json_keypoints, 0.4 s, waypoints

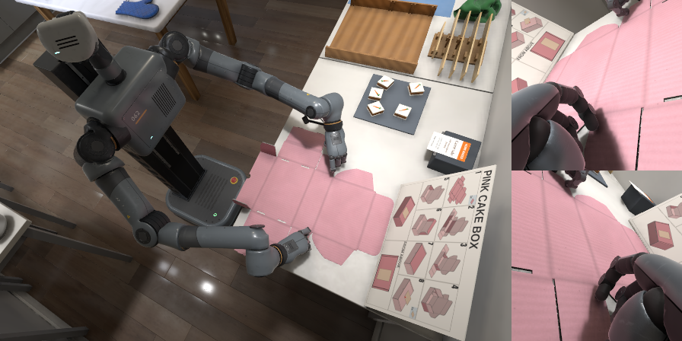R 705 -168 803, 7 10 -99, 55 82 12, 30, tips 15 15 108, 27 78 108, 6 44 75, -13 40 67. L 701 169 803, 7 -9 -99, -58 81 -11, 29, tips 15 -15 108, 27 -77 109, 6 -44 75, -13 -40 67. Base. Camera 808 -326 1768, -33 32 -89, 88 44 -17
{"right": {"points": [696.6, -179.2, 922.0, 691.4, -188.1, 799.9, 718.8, -147.3, 805.8], "thumb": [14.7, 14.8, 107.7], "index": [26.8, 77.7, 108.5], "middle": [5.6, 44.1, 75.2], "ring": [-13.1, 40.4, 66.6]}, "left": {"points": [692.3, 179.7, 921.8, 686.8, 188.7, 799.8, 715.2, 149.3, 805.4], "thumb": [14.5, -15.0, 107.6], "index": [26.7, -77.0, 108.8], "middle": [5.6, -43.9, 75.3], "ring": [-13.1, -40.4, 67.1]}, "base": [0.0, 0.0, 0.000]}

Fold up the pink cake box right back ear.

{"right": {"points": [636.1, -177.3, 917.1, 630.0, -185.7, 795.0, 657.7, -145.2, 800.8], "thumb": [19.5, 15.1, 107.5], "index": [26.7, 77.8, 108.5], "middle": [5.6, 44.0, 75.6], "ring": [-13.1, 40.4, 67.2]}, "left": {"points": [631.6, 174.6, 917.4, 625.8, 182.5, 795.3, 654.0, 143.5, 801.1], "thumb": [19.7, -15.3, 108.0], "index": [26.6, -77.0, 108.8], "middle": [5.6, -43.9, 75.4], "ring": [-13.1, -40.4, 67.2]}}
